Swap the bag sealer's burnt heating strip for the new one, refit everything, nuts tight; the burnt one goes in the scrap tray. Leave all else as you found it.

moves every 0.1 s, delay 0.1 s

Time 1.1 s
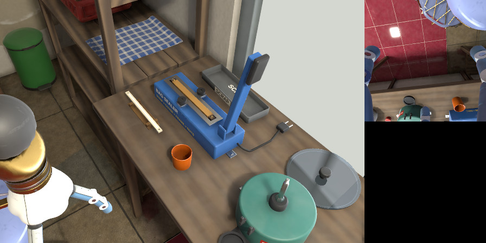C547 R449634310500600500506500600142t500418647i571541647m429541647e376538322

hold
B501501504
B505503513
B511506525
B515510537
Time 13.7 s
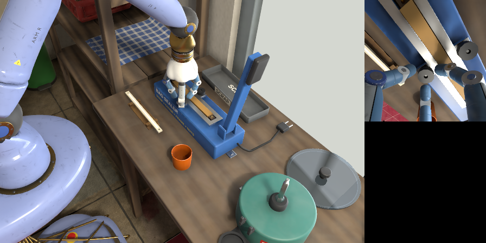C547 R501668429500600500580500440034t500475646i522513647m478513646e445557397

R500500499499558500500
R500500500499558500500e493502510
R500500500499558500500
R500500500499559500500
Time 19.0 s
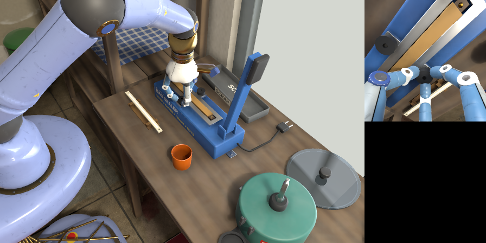C547 R501670429500600500434500425020t500481646i515508645m485509645e466565369

R500498500t500499500m499500500
R500498501500504500500t500498500i501501500m499501500
R500499500500525500500t500498499i501501499m498501499
R500499500500547501500i501501499e493494508
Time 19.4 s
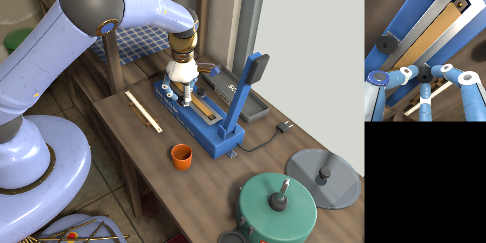C547 R501669429500600500432500427025t500479646i517510646m483510646e465564369

R499499500499557501500t500499500
R500500500499559501500i502501500m498501500
R500499501499559501500t500499501i503501501m498501501
R500499500499559501500t500498501i503502501m498501501
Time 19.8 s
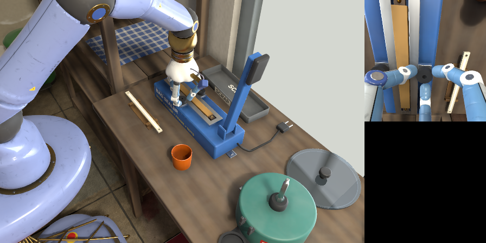C547 R501669429500600500400500498028t500477646i518511645m481511645e461561374

R500499500499559501500
R500500500499558501500m499501501
R500500500498558501500
R499500500498558500500
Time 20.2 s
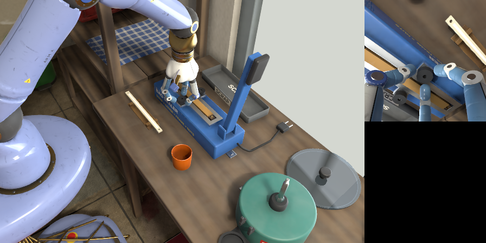C547 R501668429499600501436499577032t500476647i521512646m479512646e457559380

R500500500499559500500
R500499500499559500500
R500499500499559501500
R500500500499559501500
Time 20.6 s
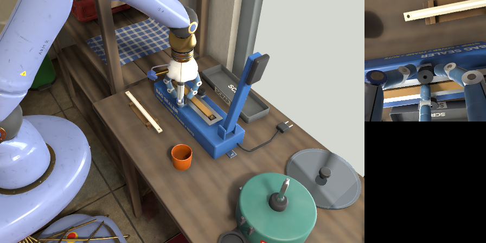C547 R501668429500600500520500598033t500476647i521512646m479513647e452557386

R500500499499558500500
R500500500499558500500
R500500500499558500500
R500500500499559500500
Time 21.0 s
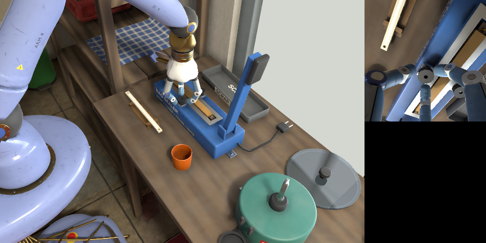C547 R501668429500600500589500546033t500476647i521512646m479513647e448557392

R500500500499559500500
R500499500499559500500
R500499500499558500500
R499500500499558500500
